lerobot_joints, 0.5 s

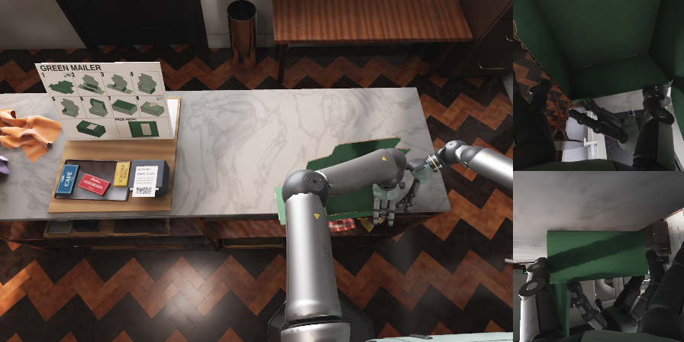R joints 77 28 -135 50 -2 68 -43, 575 -167 901, -26 76 -59, -95 -32 0, 126, tips 0 -79 143, 23 103 129, 0 74 147, -23 102 129. L joints 81 3 -107 74 -52 -1 -31, 535 -126 932, 5 -32 -95, 97 -19 12, 126, tips 0 73 146, 23 -102 129, 0 -74 147, -23 -102 129. Torso joints 867. Base. Camera 200 338 1940, 40 -2 -92, -4 -100 1
{"right_j1.pos": 76.6, "right_j2.pos": 28.1, "right_j3.pos": -135.0, "right_j4.pos": 49.5, "right_j5.pos": -1.6, "right_j6.pos": 67.8, "right_j7.pos": -43.1, "right_grip.pos": 100, "right_thumb_x.pos": 0.0, "right_thumb_y.pos": -78.5, "right_thumb_z.pos": 143.5, "right_index_x.pos": 23.0, "right_index_y.pos": 102.7, "right_index_z.pos": 129.1, "right_middle_x.pos": 0.0, "right_middle_y.pos": 73.6, "right_middle_z.pos": 146.9, "right_ring_x.pos": -23.0, "right_ring_y.pos": 102.5, "right_ring_z.pos": 129.2, "left_j1.pos": 81.2, "left_j2.pos": 2.6, "left_j3.pos": -106.6, "left_j4.pos": 74.3, "left_j5.pos": -52.5, "left_j6.pos": -1.2, "left_j7.pos": -30.6, "left_grip.pos": 100, "left_thumb_x.pos": 0.0, "left_thumb_y.pos": 73.1, "left_thumb_z.pos": 146.2, "left_index_x.pos": 23.0, "left_index_y.pos": -102.3, "left_index_z.pos": 129.2, "left_middle_x.pos": 0.0, "left_middle_y.pos": -74.1, "left_middle_z.pos": 146.7, "left_ring_x.pos": -23.0, "left_ring_y.pos": -102.4, "left_ring_z.pos": 128.9, "t1.pos": 866.8, "forward.pos": 0.0, "left.pos": 0.0, "turn_left.pos": 0.0}

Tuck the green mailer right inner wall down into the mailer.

{"right_j1.pos": 76.0, "right_j2.pos": 27.6, "right_j3.pos": -134.9, "right_j4.pos": 48.1, "right_j5.pos": -1.5, "right_j6.pos": 69.0, "right_j7.pos": -43.2, "right_grip.pos": 92, "right_thumb_x.pos": 0.0, "right_thumb_y.pos": -58.3, "right_thumb_z.pos": 150.9, "right_index_x.pos": 23.0, "right_index_y.pos": 102.2, "right_index_z.pos": 129.4, "right_middle_x.pos": 0.0, "right_middle_y.pos": 73.5, "right_middle_z.pos": 147.1, "right_ring_x.pos": -23.0, "right_ring_y.pos": 102.1, "right_ring_z.pos": 129.4, "left_j1.pos": 80.3, "left_j2.pos": 0.9, "left_j3.pos": -107.2, "left_j4.pos": 69.5, "left_j5.pos": -54.3, "left_j6.pos": 2.8, "left_j7.pos": -31.2, "left_grip.pos": 92, "left_thumb_x.pos": 0.0, "left_thumb_y.pos": 71.2, "left_thumb_z.pos": 146.7, "left_index_x.pos": 23.0, "left_index_y.pos": -102.2, "left_index_z.pos": 128.4, "left_middle_x.pos": 0.0, "left_middle_y.pos": -74.1, "left_middle_z.pos": 146.7, "left_ring_x.pos": -23.0, "left_ring_y.pos": -102.5, "left_ring_z.pos": 128.8, "t1.pos": 865.9, "forward.pos": 0.0, "left.pos": -0.1, "turn_left.pos": 0.0}
